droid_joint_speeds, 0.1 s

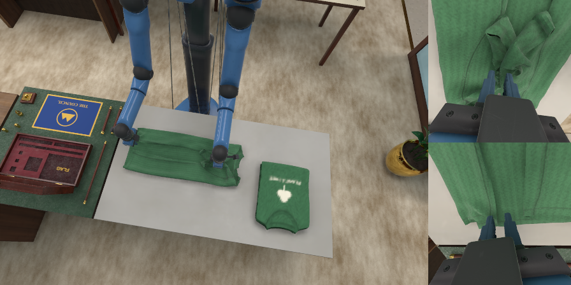R joints 7 9 74 -1 -94 -97, 445 -265 47, -18 0 -98, 98 0 -18, 20. L joints 1 14 70 0 -91 -91, 496 227 60, -10 0 -99, -99 -1 10, 20. Torso joints 786. Base. Camera 935 220 1396, -38 -2 -92, -16 99 4

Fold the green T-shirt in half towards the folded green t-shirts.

[0.04, -0.28, 0.64, 0.03, 0.02, -0.04, 0.79, -0.04, -0.18, 0.50, 0.00, -0.10, 0.05, 0.79, 0.000, 0.000, 0.000, 0.00]
